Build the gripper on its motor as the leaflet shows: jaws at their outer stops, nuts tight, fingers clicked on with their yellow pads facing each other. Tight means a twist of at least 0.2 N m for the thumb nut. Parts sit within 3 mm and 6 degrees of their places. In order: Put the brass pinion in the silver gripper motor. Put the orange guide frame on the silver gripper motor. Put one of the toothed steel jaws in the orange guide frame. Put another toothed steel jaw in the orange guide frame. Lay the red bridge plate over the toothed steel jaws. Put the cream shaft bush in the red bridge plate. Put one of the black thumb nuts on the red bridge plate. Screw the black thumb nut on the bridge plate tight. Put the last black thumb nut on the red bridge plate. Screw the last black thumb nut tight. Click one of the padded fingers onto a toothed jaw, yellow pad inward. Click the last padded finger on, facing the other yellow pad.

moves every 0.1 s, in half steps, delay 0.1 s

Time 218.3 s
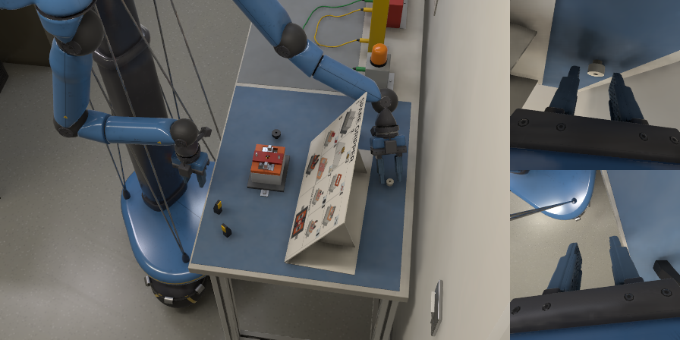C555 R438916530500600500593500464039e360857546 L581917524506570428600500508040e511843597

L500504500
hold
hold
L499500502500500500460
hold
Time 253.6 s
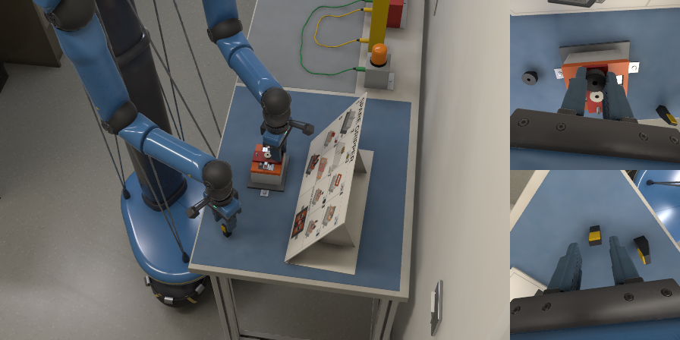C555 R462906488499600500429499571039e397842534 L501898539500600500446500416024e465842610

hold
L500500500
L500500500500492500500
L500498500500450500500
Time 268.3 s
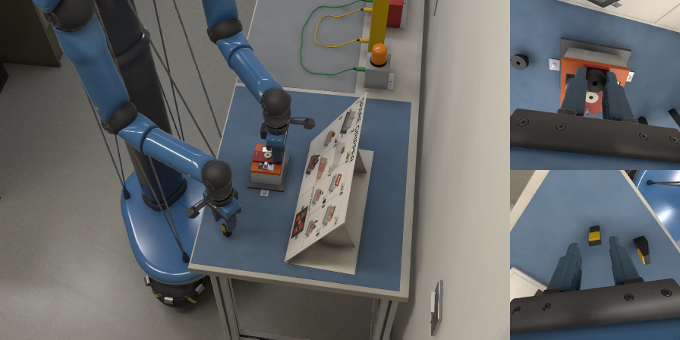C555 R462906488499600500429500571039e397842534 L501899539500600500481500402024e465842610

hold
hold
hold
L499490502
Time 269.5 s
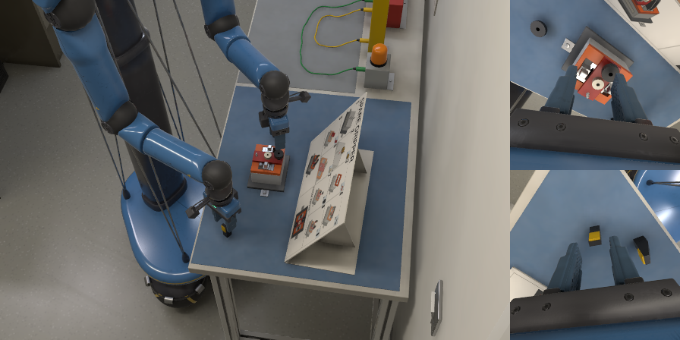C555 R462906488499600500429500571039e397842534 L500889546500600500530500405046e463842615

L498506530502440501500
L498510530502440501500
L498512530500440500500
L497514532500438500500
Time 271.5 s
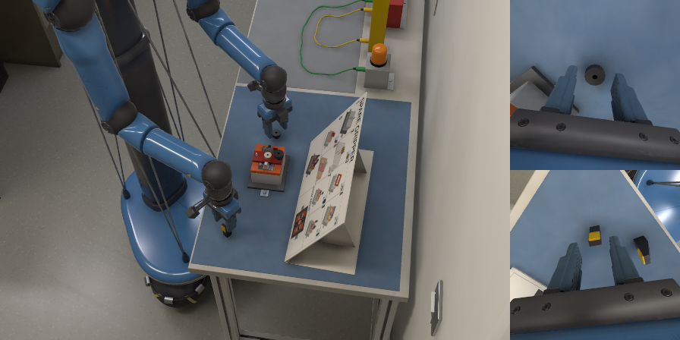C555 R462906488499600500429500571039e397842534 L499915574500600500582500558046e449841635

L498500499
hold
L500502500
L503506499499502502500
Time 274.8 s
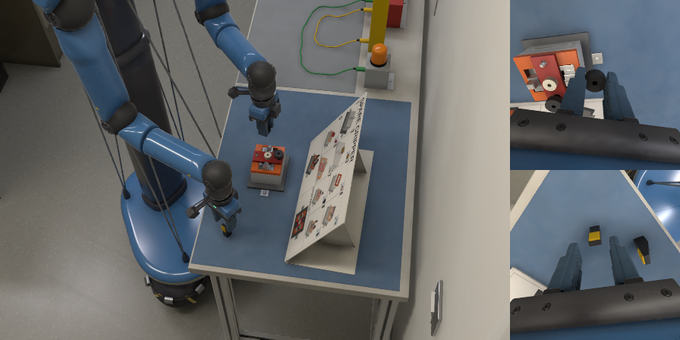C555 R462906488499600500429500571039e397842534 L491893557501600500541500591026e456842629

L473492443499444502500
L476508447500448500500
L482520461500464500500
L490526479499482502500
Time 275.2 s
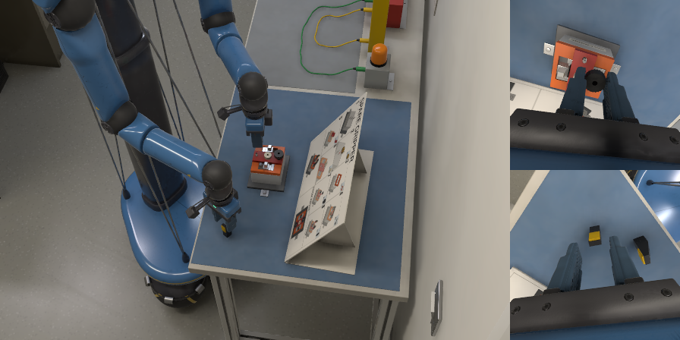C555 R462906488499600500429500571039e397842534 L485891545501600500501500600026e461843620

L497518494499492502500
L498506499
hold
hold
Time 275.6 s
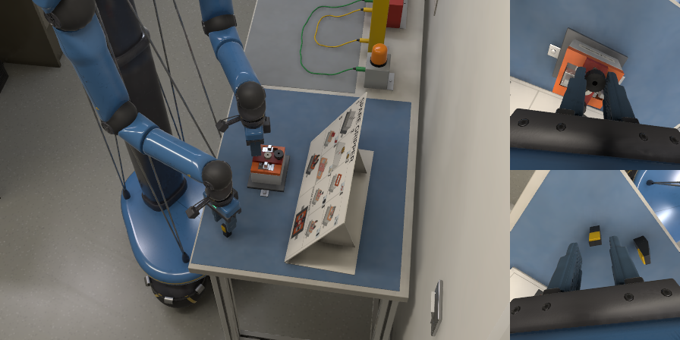C555 R462906488499600500429500571039e397842534 L484895542500600500492500600026e461843618

hold
L500502500
L502504501
L501506503
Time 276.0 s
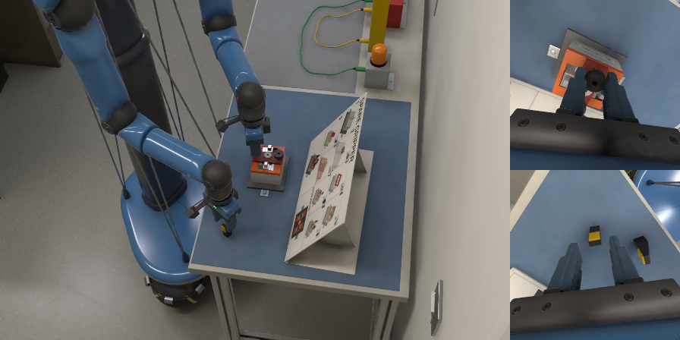C555 R462906488499600500429500571039e397842534 L484895542500600500492500600026e461843618

L499508502
L500508500
L500510500
L500510500
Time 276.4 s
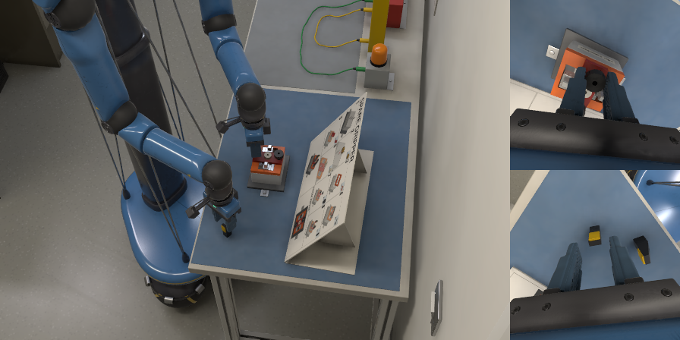C555 R462906488499600500429500571039e397842534 L484897542500600500492500600026e461843618

L500508500
L499504502
L500500500
hold
L499500502
hold
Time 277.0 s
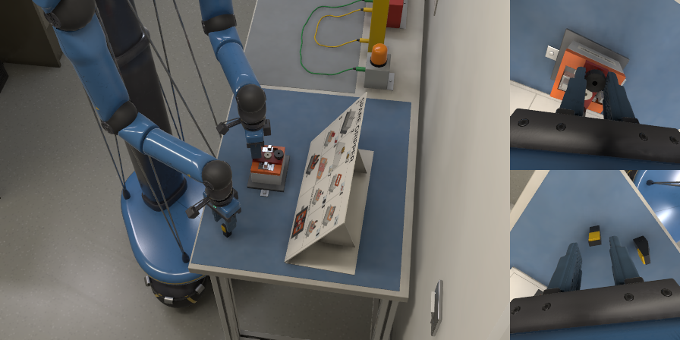C555 R462906488499600500429500571039e397842534 L484898542500600500492500600026e461843618

hold
hold
L499500502500548500500
L499500502500594500500
L499500502500610500500
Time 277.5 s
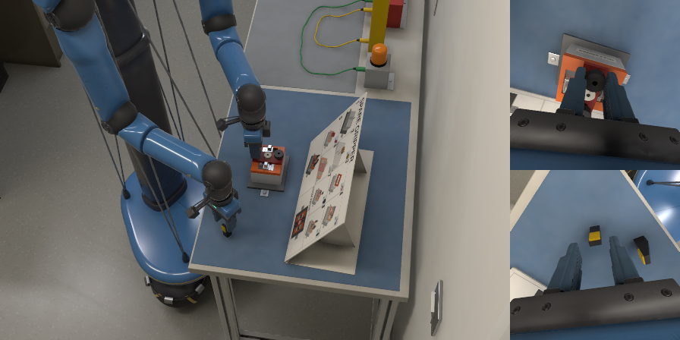C555 R462906488499600500429500571039e397842534 L484898542500600500517500599026e461843618

L499500502500612500500
L499500502500612500500
L497500501500612500500
L497500501500610500500
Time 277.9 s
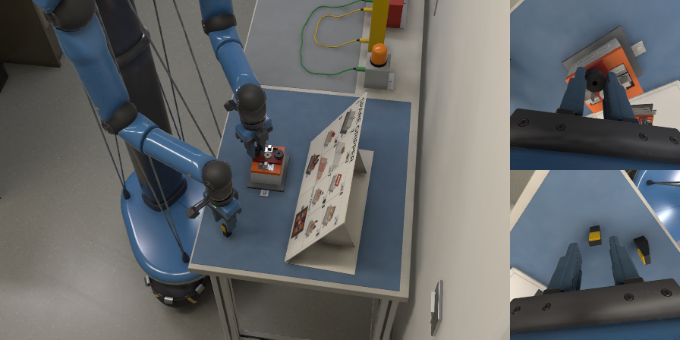C555 R462906488499600500429499571039e397842534 L484898542500600500585500552026e461843618

L497500501500610500500
L497500501500612500500
L497500501500612500500
L497500501500612500500
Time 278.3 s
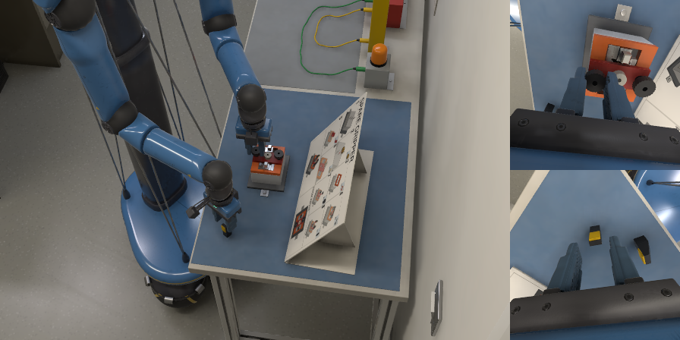C555 R462906488499600500429499571039e398842534 L484898542500600500596500471026e461843618

L497500501500612500500
L497500501500612500500
L497500501500612500500
L497500501500612500500
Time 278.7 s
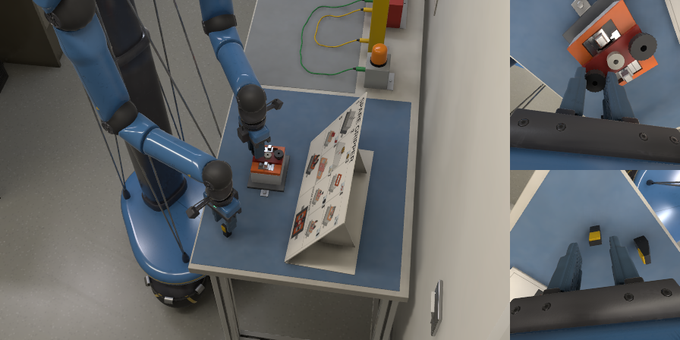C555 R462906488499600500429499571039e397842534 L485898542500600500541500409026e461843618

L497500501500612500500
L497500501500610500500
L496500503500610500500
L496500503500612500500
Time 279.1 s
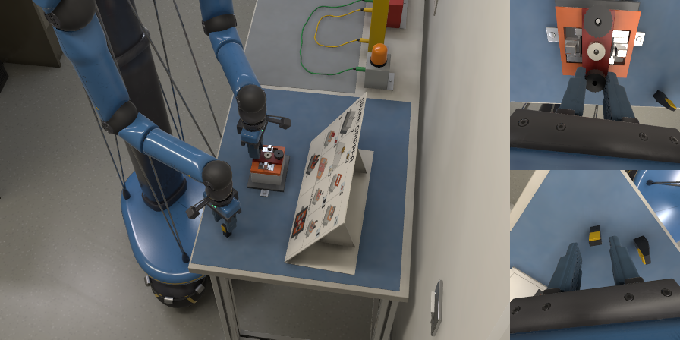C555 R462906488499600500429499571039e397842534 L485898542500600500459500409026e461843618

L496500503500604500510
L496500503500564500500
L496500503500522500500
hold
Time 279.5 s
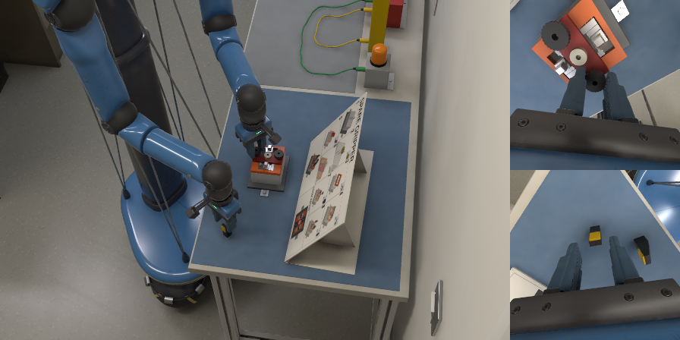C555 R462906488499600500429499571039e397842534 L484898542500600500414500448029e461843618

hold
hold
L501500498500492500500
L501500498499452502500
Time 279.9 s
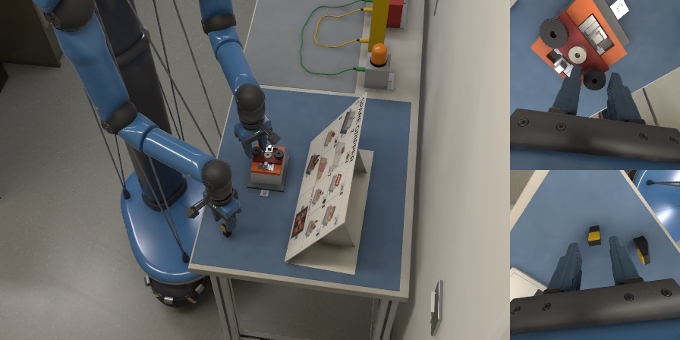C555 R462906488499600500429500571039e397842534 L484898542500600500415500448036e461843619

L500500500499406502500
L500498500500386500500
L500498500500384500500
L500500500500384500500
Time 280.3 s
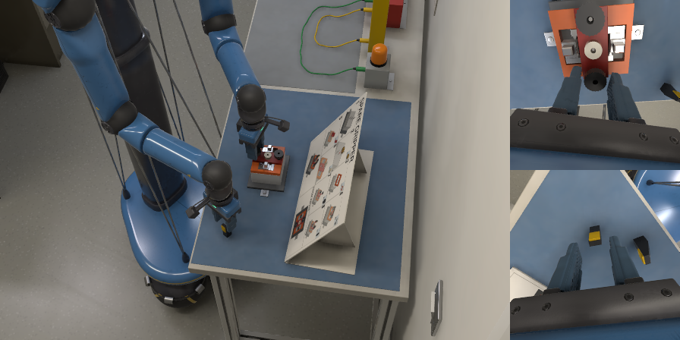C555 R462906488499600500429500571039e397842534 L484898542500600500468500405036e461843619

L500500500500384500500
L500500500500384500500
L500500500500382500500
L500500500500384500500
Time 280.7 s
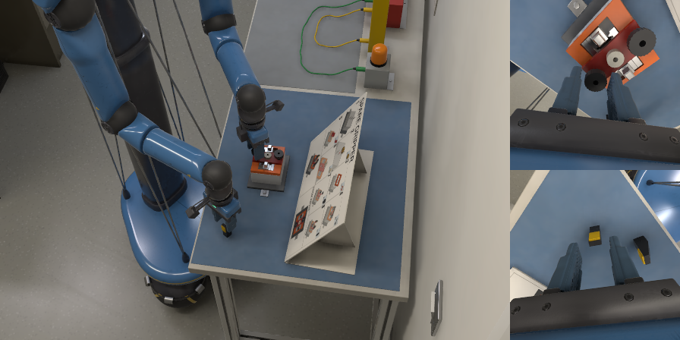C555 R462906488499600500429500571039e397842534 L484898542500600500553500415036e461843619

L500498500500384500500
L500498500499384502500
L500500500499384502500
L499500502500382500500
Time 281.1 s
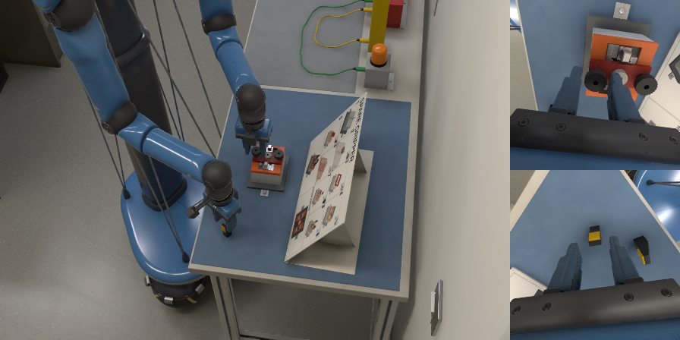C555 R462906488499600500429500571039e397842534 L484898542500600499599500488036e461843619

L500500500500382500500
L500500500500384500500
L500500500499384502500
L500498500499384502500
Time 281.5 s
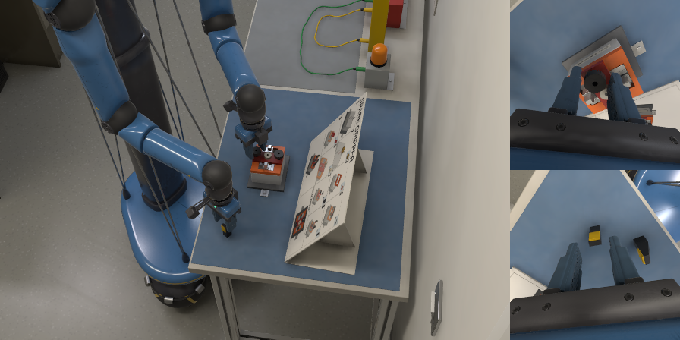C555 R462906488499600500429500571039e397842534 L484898542500600500572500570036e461843619

L500498500500382500500
L500500500500382500500
L499500502500384500500
L499500502500384500500
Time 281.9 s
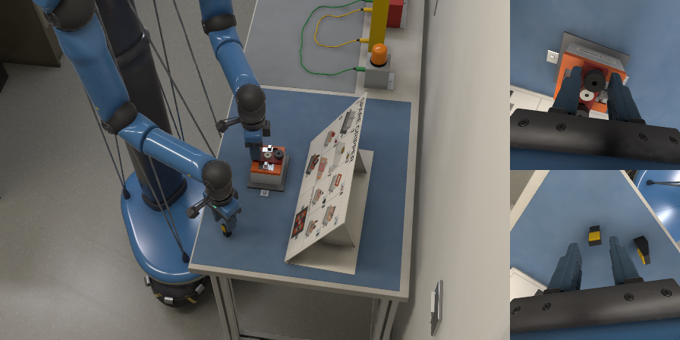C555 R462906488499600500429500571039e397842534 L484898542500600500490500600036e461843618

L500500500500384500500
L500500500500384500500
L500498500500384500500
L500498500498382499500
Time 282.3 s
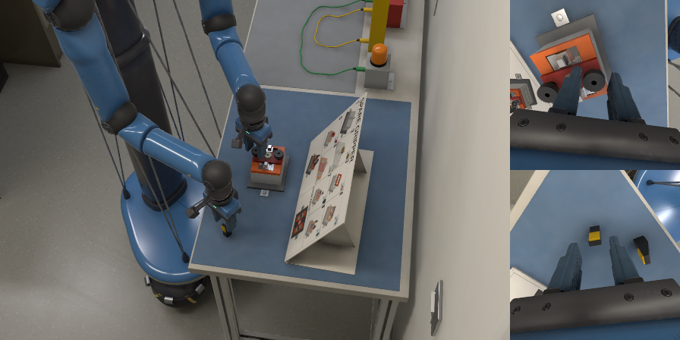C555 R462906488499600500429500571039e397842534 L484898542500600501417500556036e461843618

L500500500498390499464
L500500500500432500500
hold
hold
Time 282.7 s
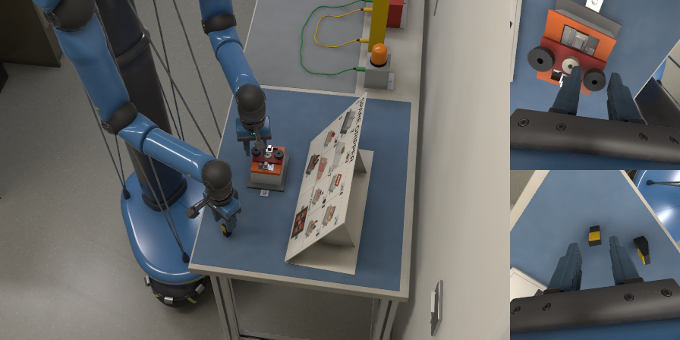C555 R462906488499600500429500571039e397842534 L484898542500600500400500495036e461843618

hold
hold
hold
hold
hold
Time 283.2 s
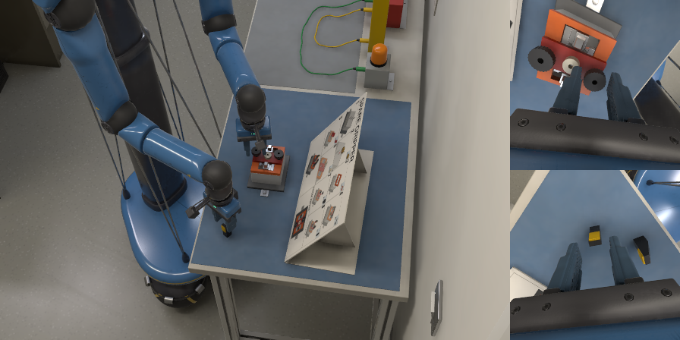C555 R462906488499600500429500571039e397842534 L484898542500600500400500495028e461843618

L497500501
hold
hold
L497500501500548500500
L497500501500598500500
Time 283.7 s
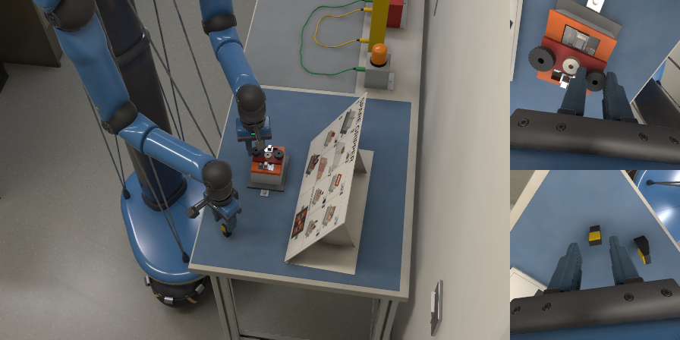C555 R462906488499600500429499571039e398842534 L484898542500600500400500500025e461843618

L497500501500616500500
L497500501502618501500
L497500501502618501500
L497500501502618501500
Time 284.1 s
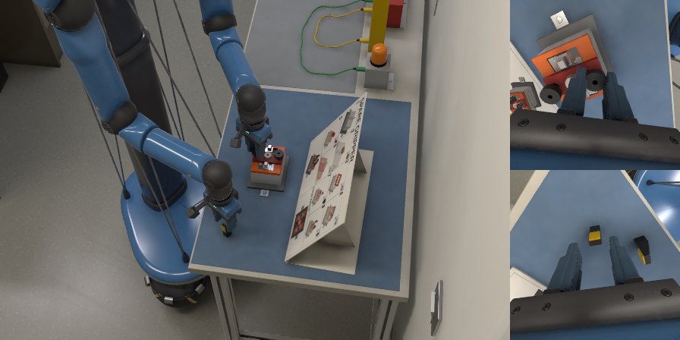C555 R462906488499600500429499571039e398842534 L485898542501600500435500576025e461843618

L497500501502618501500
L497500501502618501500
L497500501502620501500
L497500501502618501500
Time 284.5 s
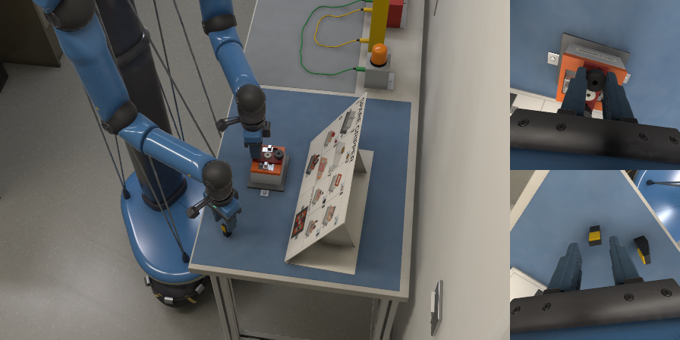C555 R462906488499600500429499571039e397842534 L484898542501600500519499598024e461843618

L497500501502618501500
L497500501502618501500
L497500501502618501500
L499500502502618501500
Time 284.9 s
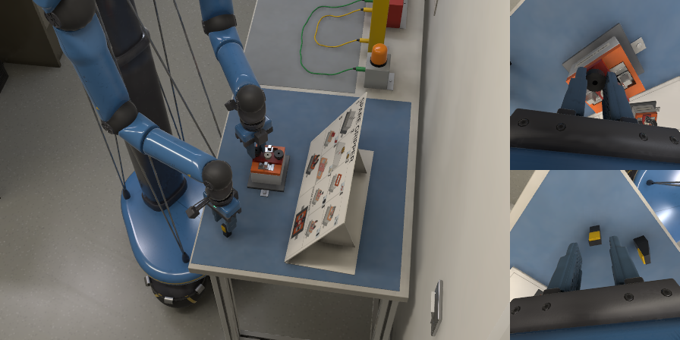C555 R462906488499600500429499571039e397842534 L484898542501600500588499547024e461843618

L499500502502618501500
L499500502503618499500
L499500502503618499500
L497500501500618500500
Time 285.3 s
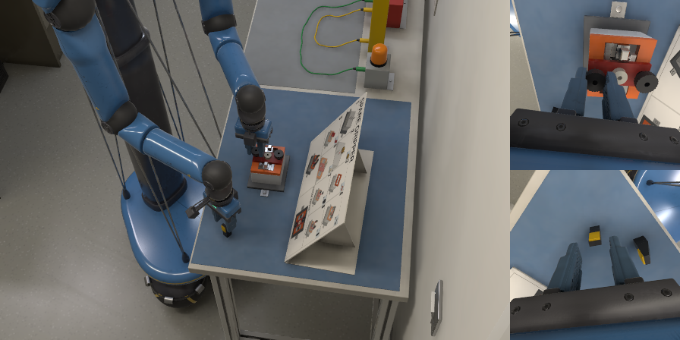C555 R462906488499600500429500571039e397842534 L484898542501600500592499460024e461843618

L497500501500616500500
L497502501502616501500
L499502502502618501500
L499502502502616501500
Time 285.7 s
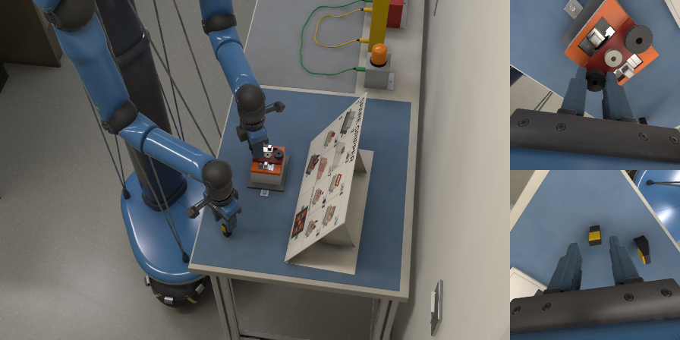C555 R462906488499600500429500571039e397842534 L484898542501600500527500404024e461843618

L499502502502616501500
L497502501503616499500
L497502501503618499500
L497502501502610501512
